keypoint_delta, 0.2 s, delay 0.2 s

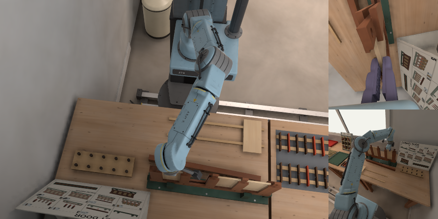R 1 1040 229, 0 100 0, -13 0 -99, 5. Base. Camera 1287, -2 91 41, 100 2 0

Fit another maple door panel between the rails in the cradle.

R501502498501500513499500493 B500500500
